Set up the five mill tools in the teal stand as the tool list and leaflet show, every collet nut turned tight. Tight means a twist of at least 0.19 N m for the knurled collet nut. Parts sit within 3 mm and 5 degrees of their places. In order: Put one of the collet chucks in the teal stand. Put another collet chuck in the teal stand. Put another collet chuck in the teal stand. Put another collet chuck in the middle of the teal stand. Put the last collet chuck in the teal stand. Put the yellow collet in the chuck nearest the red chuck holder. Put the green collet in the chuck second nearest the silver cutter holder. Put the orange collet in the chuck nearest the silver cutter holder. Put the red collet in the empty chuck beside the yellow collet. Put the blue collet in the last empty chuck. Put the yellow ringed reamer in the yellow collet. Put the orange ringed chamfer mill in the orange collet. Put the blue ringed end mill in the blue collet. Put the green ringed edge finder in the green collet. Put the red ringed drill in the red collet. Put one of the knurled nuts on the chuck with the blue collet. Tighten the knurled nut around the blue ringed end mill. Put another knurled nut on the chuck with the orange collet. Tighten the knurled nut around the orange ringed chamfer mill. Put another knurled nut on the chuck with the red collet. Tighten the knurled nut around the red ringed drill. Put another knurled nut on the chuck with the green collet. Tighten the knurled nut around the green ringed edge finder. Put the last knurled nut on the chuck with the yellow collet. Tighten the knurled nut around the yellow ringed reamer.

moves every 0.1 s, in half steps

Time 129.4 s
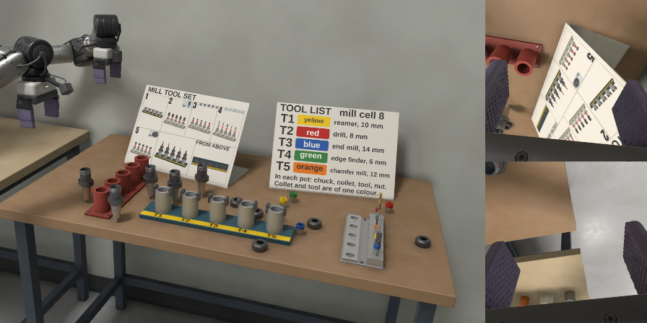C523 R370615572500600500475500403094e316603521 L388611682500600500526500597094e350600745

hold
R500498500 L500498500
R500492500e500494500 L500492500e500492500
R500486500e500486500 L500486500e500486500
R500478500e500478500 L500478500e500478500
R500472500e500472500 L500472500e500472500
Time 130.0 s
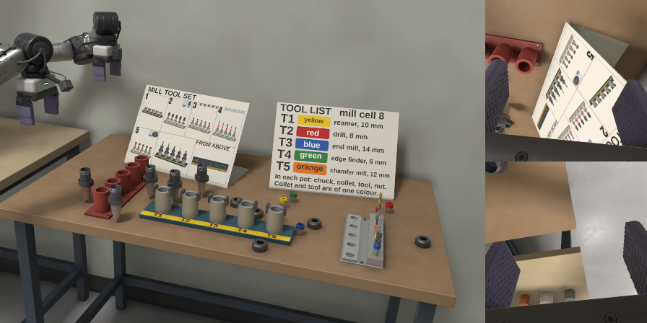C523 R370612572500600500474500403094e316600521 L388608682500600500526500597094e350598745

R500464500e500464500 L500464500e500464500
R502460500e500458500 L500458500e500460500
R500454500e500454500 L500452500e500456500
R500446500e502452502 L500448500e502452498
R500446500e502450502 L500448500e502452498
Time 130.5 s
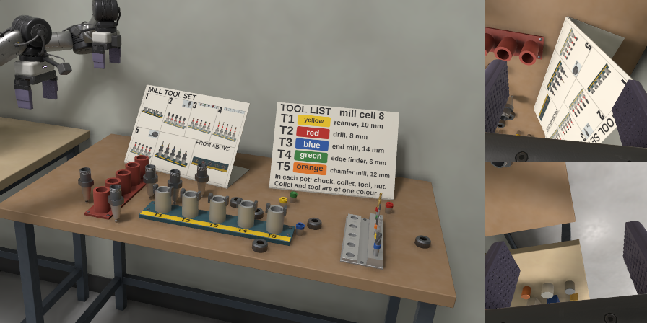C523 R370600572500600500474500403094e317589521 L388597682500600500526500597094e351587745

R500452500e500452500 L502452500e500452500
R500458500e500456500 L500456500e500454500
R500456500e500456500 L500456500e500454500
R500454500e500454500 L500454500e500454500
R500454500e500454500 L500454500e500454500
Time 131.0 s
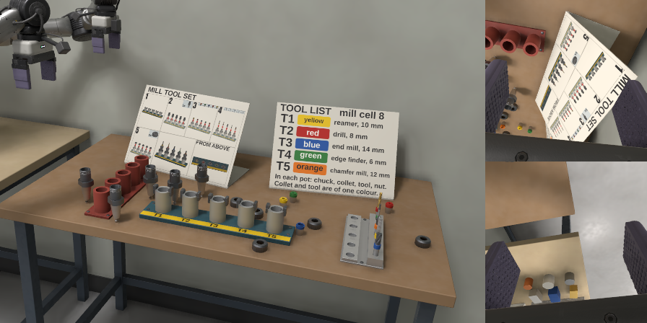C523 R370589572500600500474500403094e317577521 L388585682500600500526500597094e351574745

R500454500e500454500 L500454500e500456500
R500458500e500456500 L500458500e500458500
R500460500e500458500 L500460500e500460500
R500462500e500462500 L500462500e500460500
R500460500e500460500 L500460500e500460500
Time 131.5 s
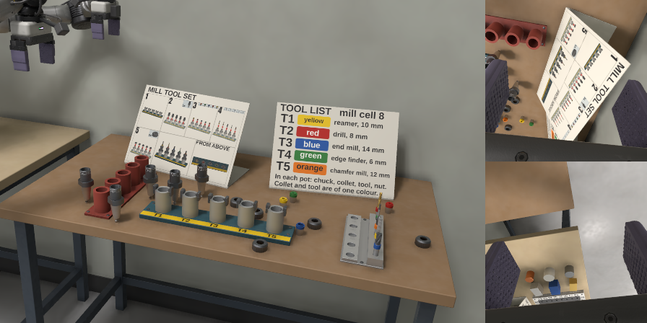C523 R370577572500600500474500403094e317565521 L388573682500600500526500597094e351563745

R500460500e500460500 L500460500e500460500
R500458500e500460500 L500460500e500460500
R500458500e500460500 L500460500e500458500
R500456500e500456500 L500456500e500456500
R500458500e500456500 L500456500e500456500
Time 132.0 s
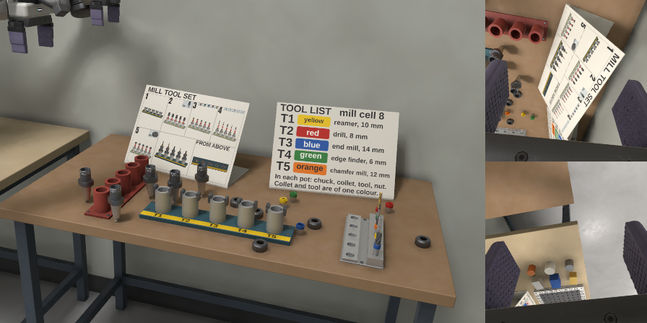C523 R370567572500600500474500403094e317555521 L388563682500600500526500597094e351552745

R500458500e500458500 L500458500e500458500
R500460500e500460500 L500460500e500460500
R500460500e500460500 L500460500e500460500
R500460500e500460500 L500460500e500460500
R500460500e500460500 L500460500e500460500
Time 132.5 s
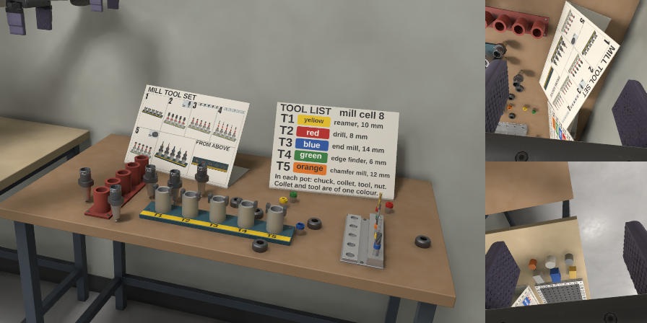C523 R370555572500600500475500403094e317544521 L388551682500600500526500597094e351541745

R500462500e500462500 L500462500e500462500
R500462500e500462500 L500462500e500462500
R500464500e500462500 L500464500e500462500
R500460500e500460500 L500460500e500462500
R500462500e500462500 L500462500e500462500
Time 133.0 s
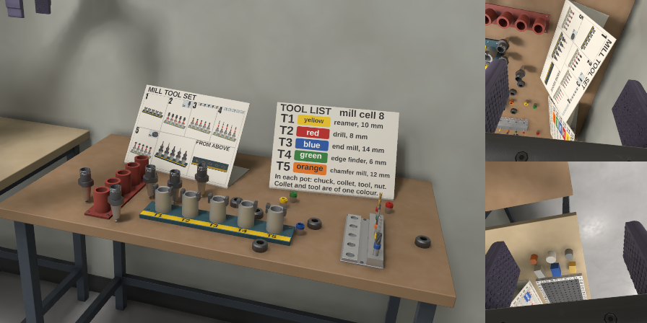C523 R370546572500600500474500403094e317534521 L388542682500600500526500597094e351531745

R500464500e500464500 L500464500e500464500
R500464500e500464500 L500464500e500464500
R500462500e500464500 L500462502e500464500
R500462500e500464500 L500464500e500462500
R500464500e500462500 L500464500e500462500
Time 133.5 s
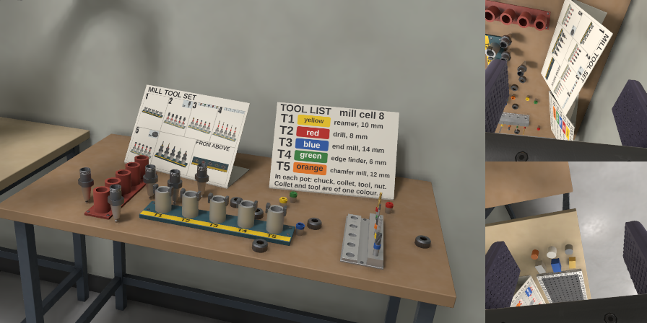C523 R370535572500600500474500403094e317524521 L388532682500600500526500597094e351522745

R500464500e500464500 L500464500e500462500
R500462500e500462500 L500460500e500462500
R500462500e500460500 L500460500e500462500
R500464500e500462500 L500464500e500464500
R500468500e500466500 L500468500e500466502
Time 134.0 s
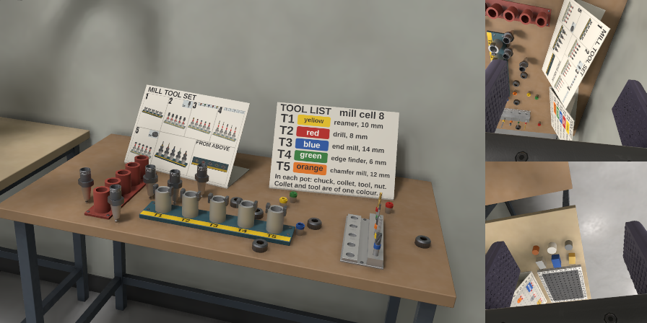C523 R370526572500600500475500403094e317514521 L388523682500600500526500597094e351512745

R500474500e498470498 L500476500e498468504
R500482500e498478498 L500482500e496476506
R500490500 L500490500
hold
hold
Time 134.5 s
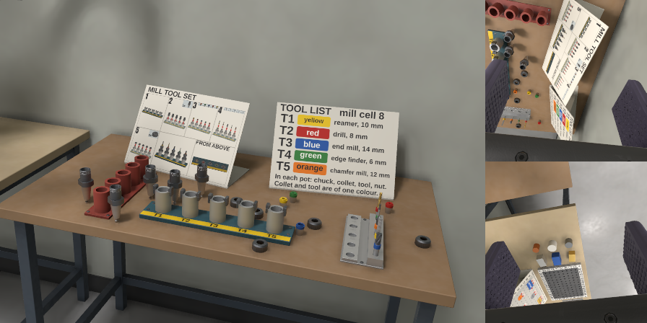C523 R370521572500600500475500403094e316510521 L388518682500600500526500597094e350507745

hold
hold
B501500499
B505500496
B511500491
B519500486
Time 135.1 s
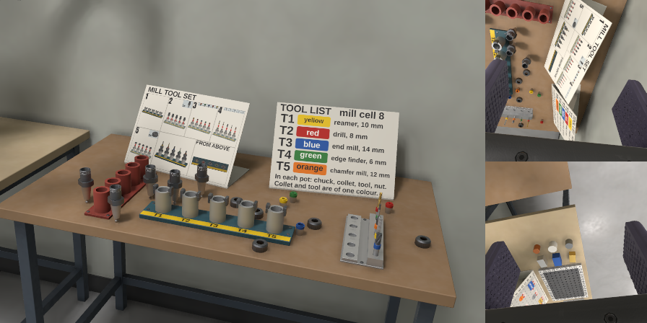C523 R371521569500600500473500404094e317510520 L392518679500600500527500596094e354507743

B526501480
B533501475
B539502470
B545503465
B551504461
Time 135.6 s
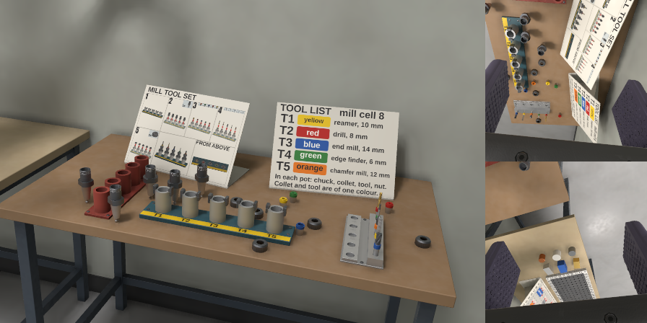C523 R383521552500600500463500407094e323510509 L414518659500600500537500593094e380507729

B556506457
B560509455
B565512451
B568515449
B570517447
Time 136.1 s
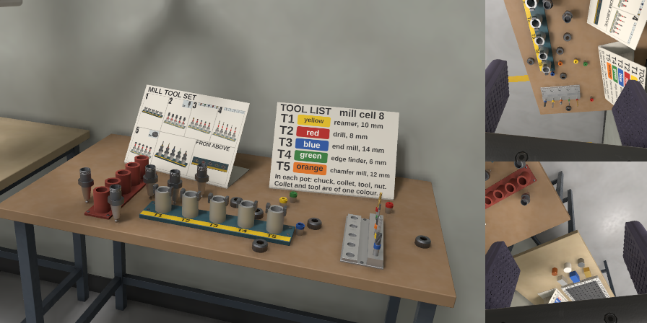C523 R400521526500600500447500415094e333510494 L449518625500600500553500585094e427507700

B571520446
B571524445
B569527446
B568529446
B565531447
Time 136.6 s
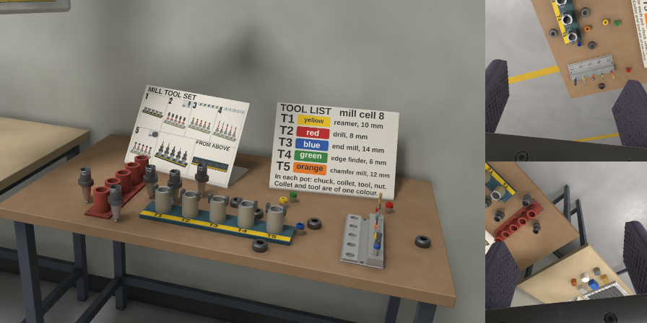C523 R416521498500600500432500427094e344510480 L484518586500600500569500573094e476507663

B562532448
B558533451
B553533454
B548532456
B542531460
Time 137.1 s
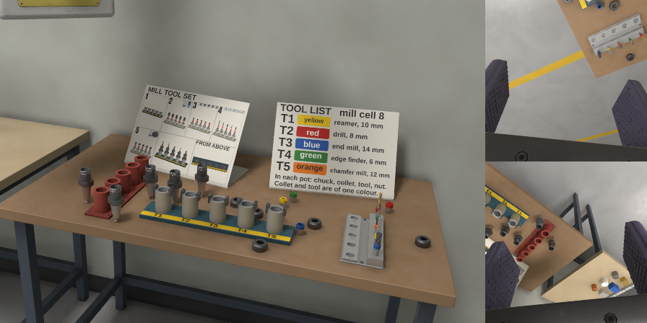C523 R427521478500600500420500440094e353510472 L509518553500600500580500560094e516507629

B536529464
B531526469
B527522473
B521518479
B515514484
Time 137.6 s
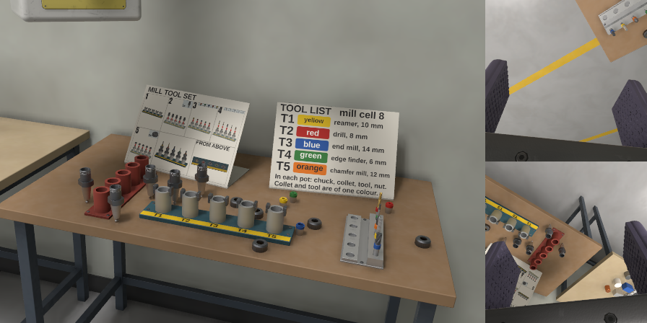C523 R432521469500600500415500448094e358510469 L521517536500600500585500552094e537507608

B509510489
B505505494
hold
hold
hold
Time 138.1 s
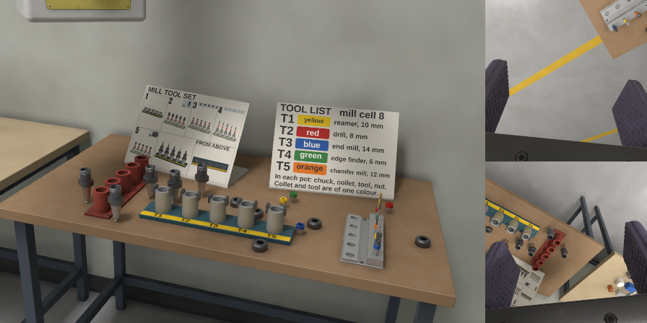C523 R433521468500600500414500449094e359509469 L523518533500600500586500550094e541507604

hold
R493520502500502500500e484500499 L500520511500502500500e503500520
R486544506500506500500e467500497 L498544526e507500545
R475576509500510500500e447498495 L497574544500504500500e508500568
R468596511500514500500e439502498 L497594552500506500500e508516579
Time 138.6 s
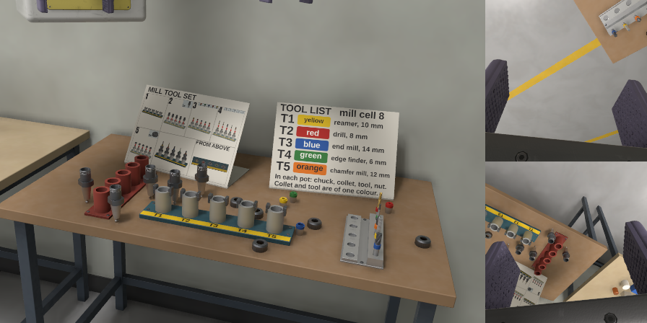C523 R429533469500600500411500454094e353509469 L523529539500600500588500548094e542507612

R464610512500514500500e441522499 L498608561500508500500e505528579
R464614512500514500500e446546502 L496612562500508500500
R468618511501514499500e458556504 L498610564500508500500
R472618509501512499500 L498610564501508501500
R475618509500510500500 L498610564501508501500
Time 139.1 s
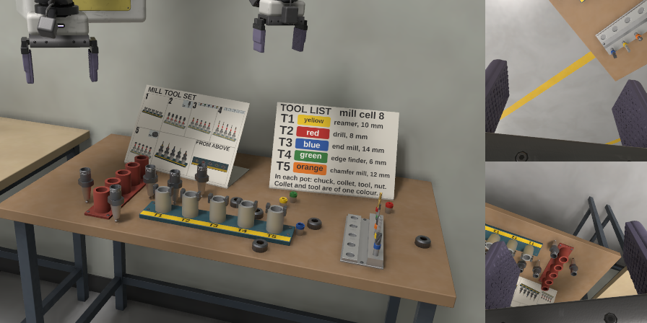C523 R421563472500600500406500465094e340520469 L522558555500600500591500542094e542515633

R476618508500510500500 L498610564500508500500
R479618508500510500500e479568516 L495608564500508500500
R480622506500508500500 L489608567500508500500
R486622506500506500500 L482604568500506500500
R489622503500504500500 L474602572500506500500
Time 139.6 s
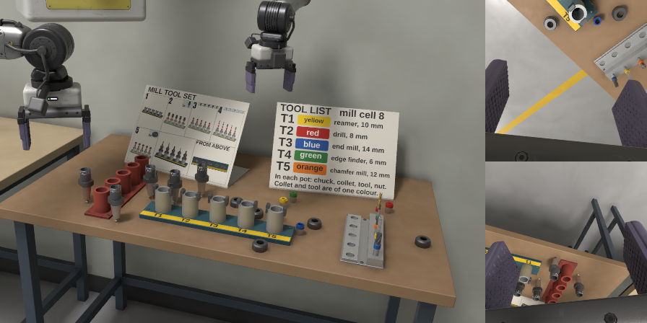C523 R416595474500600500404500472094e335537473 L519586573500600500593500536094e538519648

R492618503 L467596573500506500500
R493620502499502499500e505550518 L458592576500508500460
R496618502e513548518 L449586578500506500460
R497610500 L443582578499506501460
R499584501 L437574578499504501500
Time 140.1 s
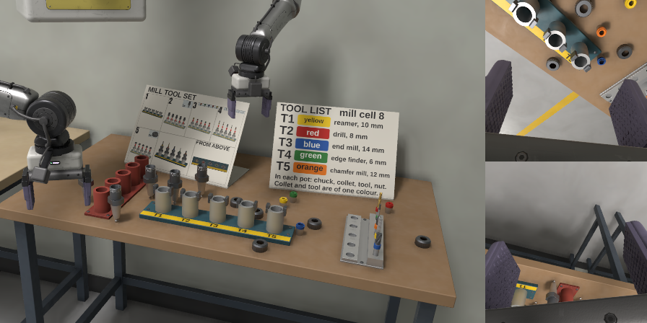C523 R414625474500600500404500473094e337551478 L507610593500600500595500530083e535521656

R500558500 L430570580500504500465
R501528499 L423566579500504500500
L420562579500506500500
R500500500 L420558579
L422560577500504500500
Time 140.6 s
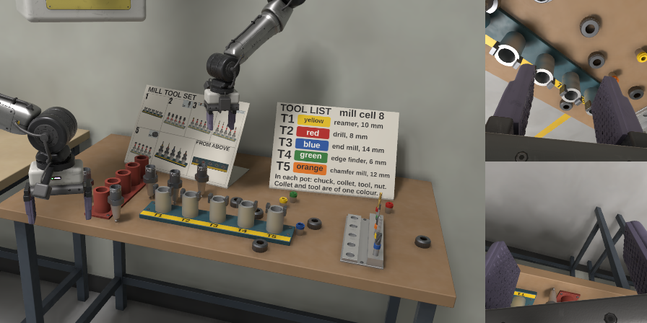C523 R415630474500600500404500473094e338555480 L488625612500600500596500527053e533529658

L429570573500504500500
L437582564500504500500
L450596547e482580475
L468604531e481580468
L486588512
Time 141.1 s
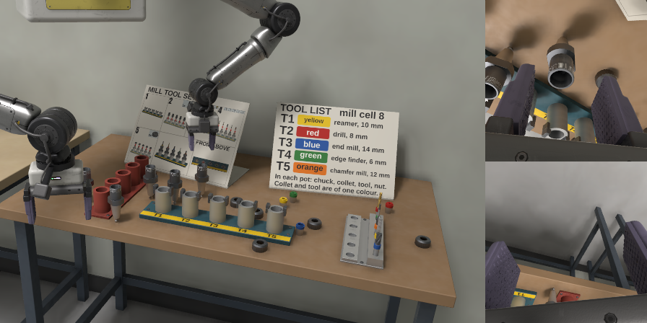C523 R415630474500600500404500473094e338555480 L473650627500600500597500524053e529548653

L496562504
L501530501
L501510499
hold
hold
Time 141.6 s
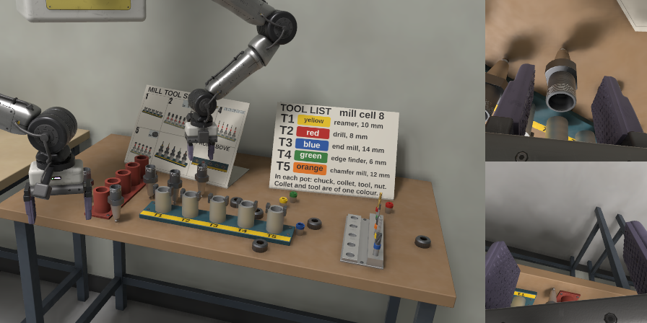C523 R415630474500600500404500473094e338555480 L473656627500600500597500524053e527553651

L505508483
L509518467500502500500
L510528460
L508534469
L505536483
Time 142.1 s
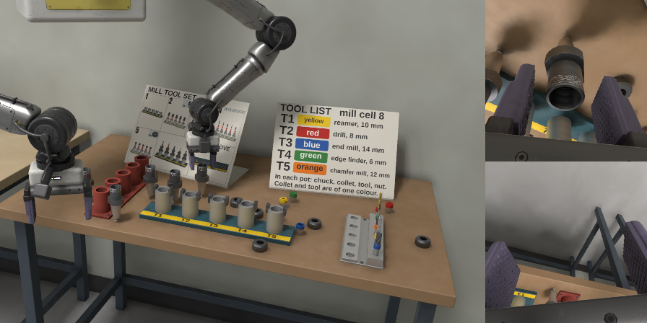C523 R415630474500600500404500473094e338555480 L475663619500600500597500524053e526557646

L503532491
L501518499
hold
hold
L500500500500500500468
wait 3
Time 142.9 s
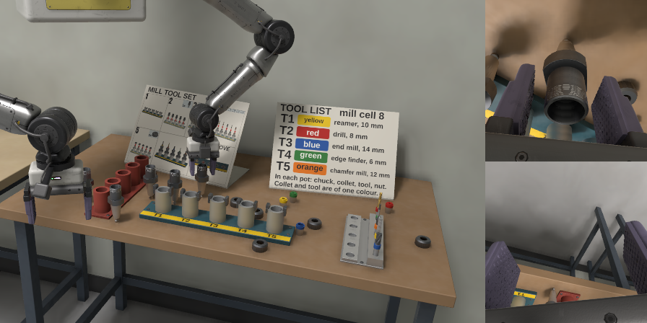C523 R415630474500600500404500473094e338555480 L475666619500600500597500524053e525560645

hold
hold
hold
hold
hold
hold
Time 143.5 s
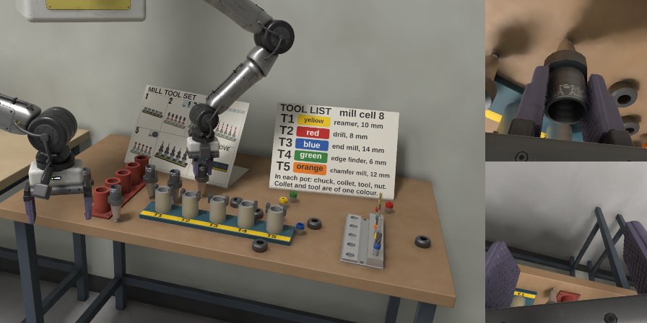C523 R415630474500600500404500473094e338555480 L475666619500600500597500524031e525560645

L504480496500502500500
L514460488500504500500
L541450465500514500500e529454489
L568452440500526500500
L584454420500532500500
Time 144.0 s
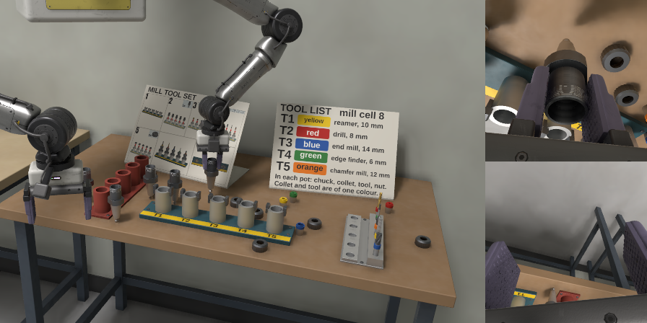C523 R415630474500600500404500473094e338555480 L485656610500600500599500510031e530552643

L585458418500534500500
L587460420500534500500
L588460418500534500500
L588458418499534499500e522456465
L587458420499534499500
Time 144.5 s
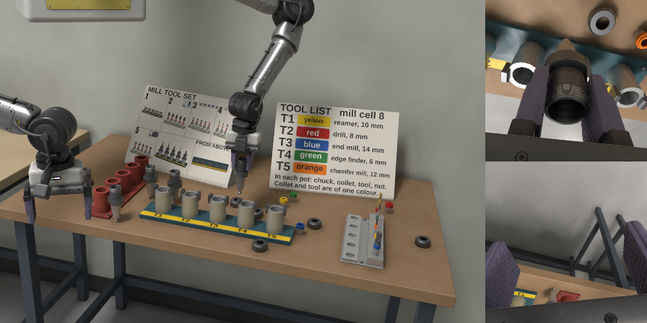C523 R415630474500600500404500473094e338555480 L508646589500600500598500480031e537540635

L588458418499534499500
L588460418500534500500
L585462421500534500500
L577468427499530499500
L552492450499520499500
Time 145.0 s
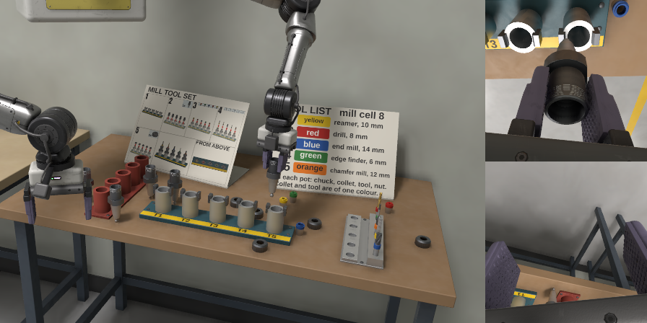C523 R415630474500600500404500473094e338555480 L527638570500600500589500455031e540533626

L527518474499512499500e499508466
L510520493
L504506498
hold
hold
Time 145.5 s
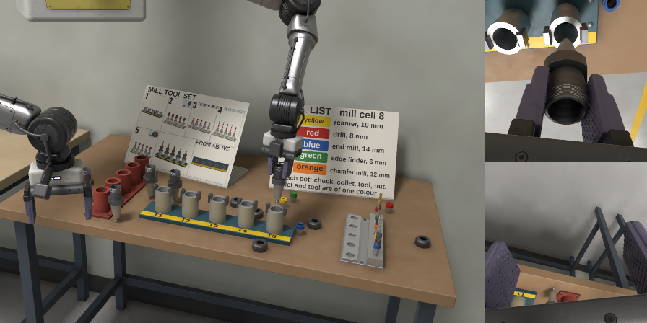C523 R415630474500600500404500473094e338555480 L531641567500600499587500450031e540534622

L500516500500504500500
L501534501501506501500
L500552503
L500560503501502499500
L500556500
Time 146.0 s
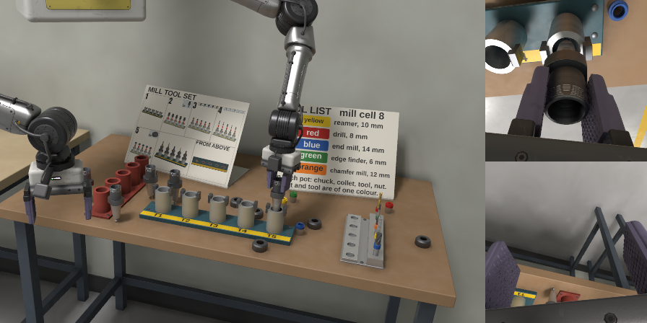C523 R415630474500600500404500473094e338555480 L531653567500600500585500447031e538540617

L499544499
L501530499
L501522501
L501518501
L501516501
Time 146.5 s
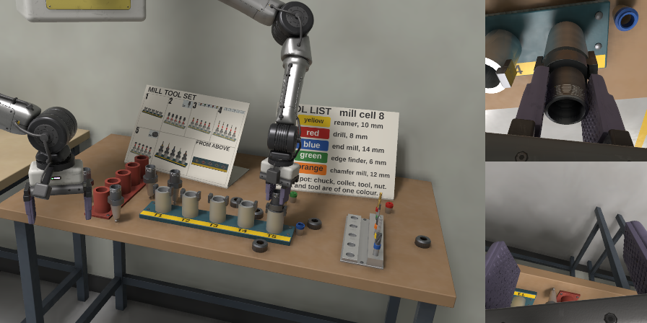C523 R415630474500600500404500473094e338555480 L531661567500600500585500447031e535547613

L500510500
hold
hold
L500496500
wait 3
L500500500500500500514
L500500500500500500510
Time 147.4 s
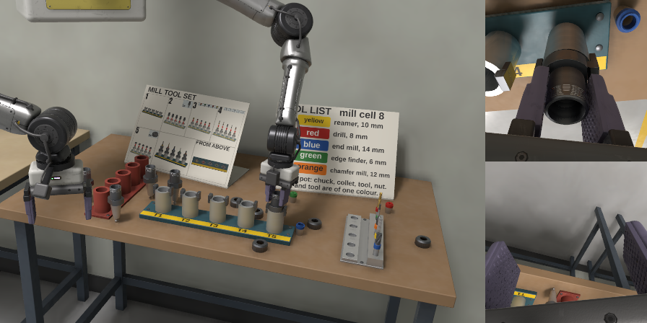C523 R415630474500600500404500473094e338555480 L531662567500600500585500447031e534548613

hold
hold
hold
hold
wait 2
L500480500
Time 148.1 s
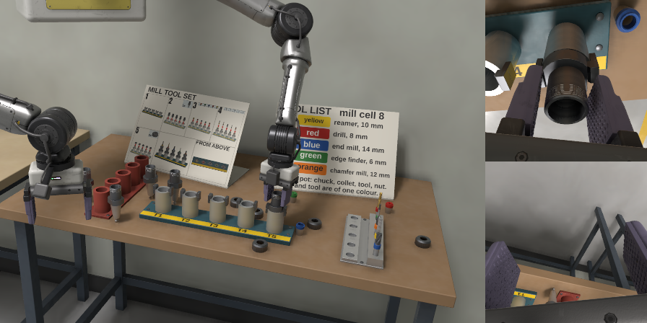C523 R415630474500600500404500473094e338555480 L531661567500600500585500447041e534548613

L500454500
L503418500
L493400504500500500512
L461420524499504501500
L424460546500508503500e506478544
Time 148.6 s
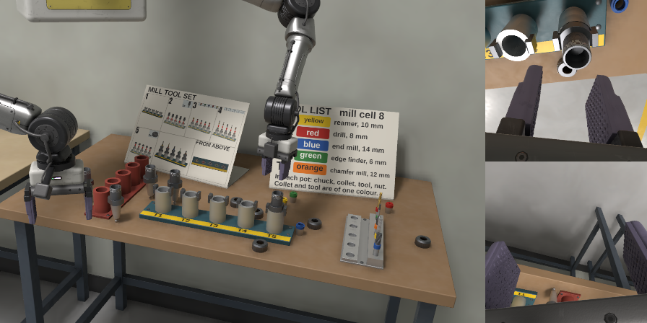C523 R415630474501600500404501473094e338555480 L526642570500600499584499446041e539536623

L399500564501510501500e498500531
L394518565500510500500e494518521
L393526567500510500500
L392528566501512501500
L392528566501512501500
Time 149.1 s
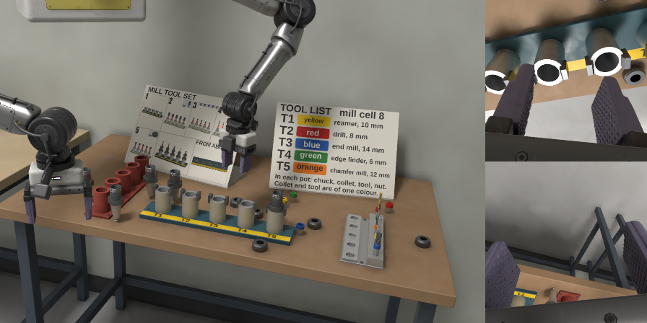C523 R415630474500600500404500473094e338555480 L499647587500600500578500438053e537541629

L392528566500510500500
L393526567500510500500
L394526565501512501500e473556499
L396526564501512501500e469560495
L403524560500510500500e466560498
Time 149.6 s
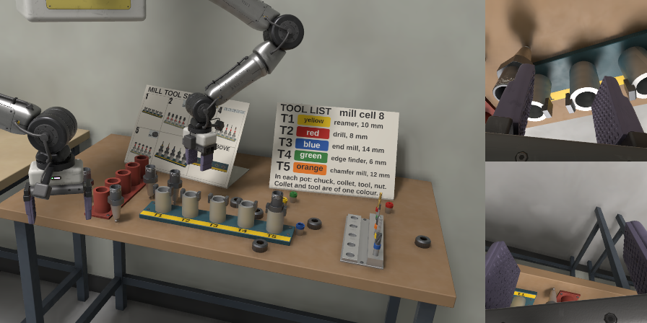C523 R415630474500600500404500473094e338555480 L471654604500600500572500430053e531555630

L422518548500506500500e469552501
L446512534500504500500e477536501
L474506516
L492502506500502500500
hold
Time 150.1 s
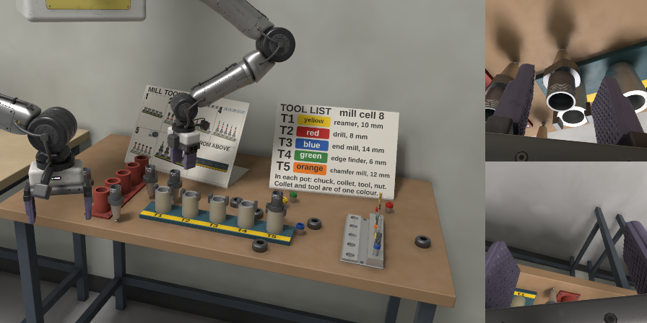C523 R415630474500600500404500473094e338555480 L461656610500600500570500428053e525564631

hold
L490510488
L477522475
L472530471
L477534478499500501500
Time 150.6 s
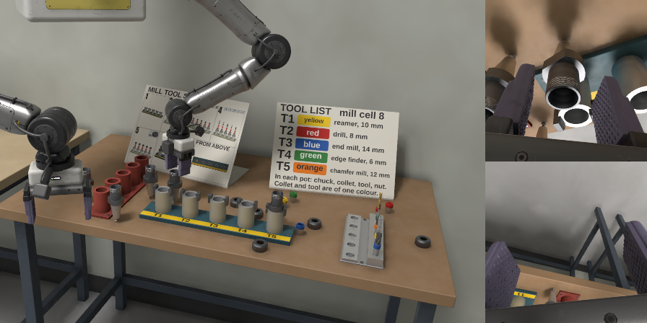C523 R415630474500600500404500473094e338555480 L457661606500600500570500428053e522568626

L487534488
L493532493
L499520499
hold
hold
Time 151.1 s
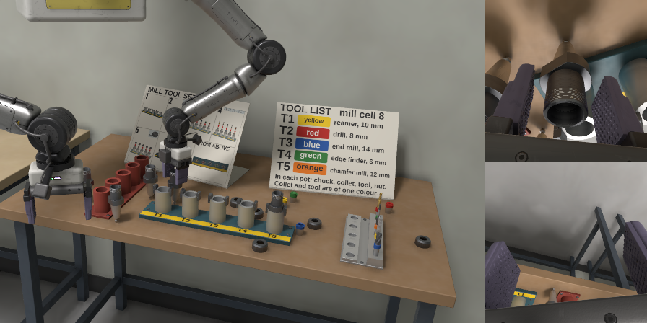C523 R415630474500600500404500473094e338555480 L456666605500600500570500428053e519572624

L500498500500500500468
hold
hold
hold
hold
hold
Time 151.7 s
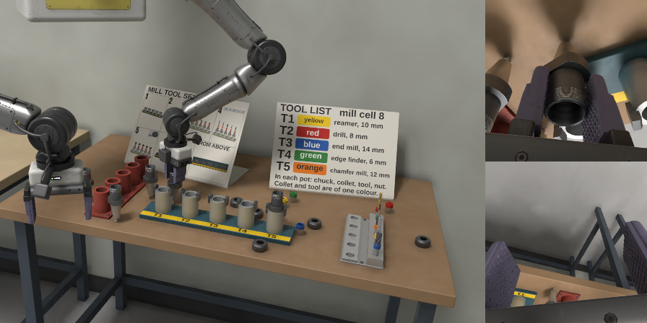C523 R415630474500600500404500473094e338555480 L456666605500600500570500428031e519572624

hold
hold
L501480499
L506456497500496500500
L524430487500486500500e534458510
L543416475500472500500
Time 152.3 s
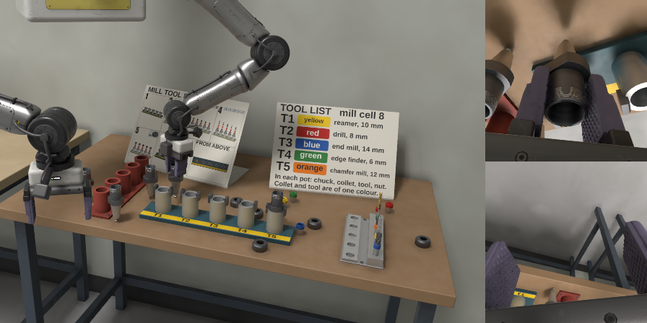C523 R414631474500600500404500473094e338555480 L457658604500600500573500431031e523568626

L569424458500454500500
L586442449500440500500
L597458443500434500500
L599462442500432500500
L600462443500430500500e523446513
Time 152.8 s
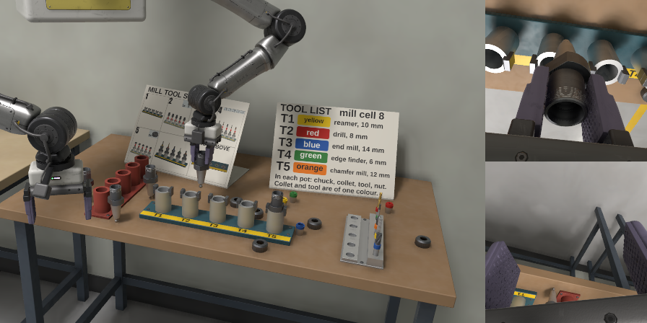C523 R415630474500600500404500473094e338555480 L479644591499600500597501477031e532552634

L599462442499432499500
L600462440499434499500
L597466443500434500500
L592478446500438500500
L578498455500446497500
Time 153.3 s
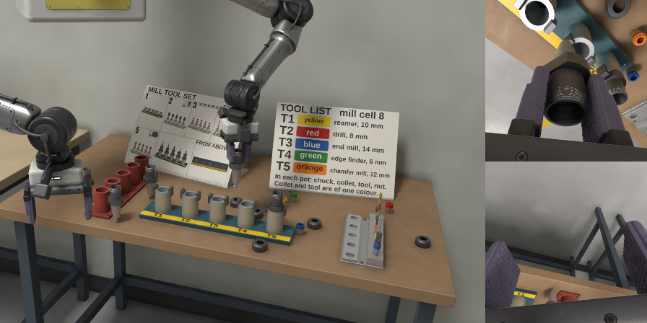C523 R415630474501600500404500473094e338555480 L504636576499600500593501536031e536542635

L549520472500466497500
L519534488500486500500
L501526499
hold
hold
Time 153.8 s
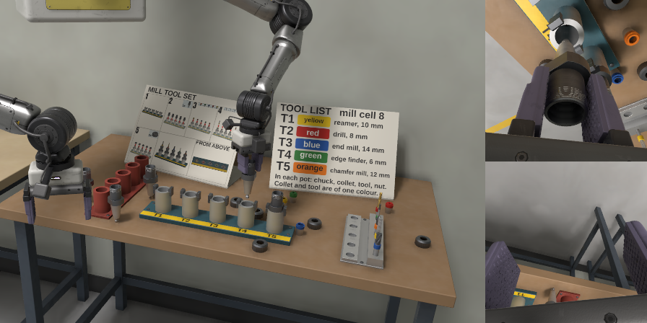C523 R415630474500600500404500473094e338555480 L511641573500600500586500551031e535545633

hold
L503514500500498500500
L503534500
L501554501e491526478
L500560500
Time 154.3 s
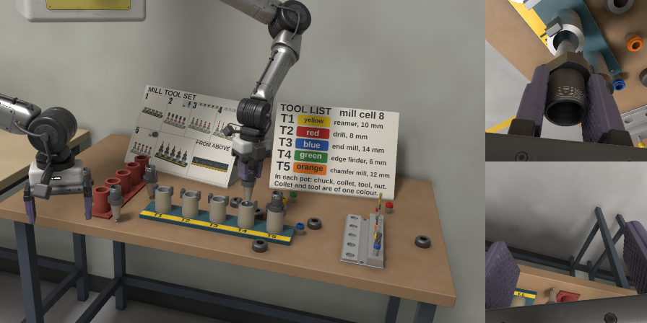C523 R415630474500600500404500473094e338555480 L511646573500600500586500551031e534548630

L500554500
L500542500
L500528500
L501522499
L501520501
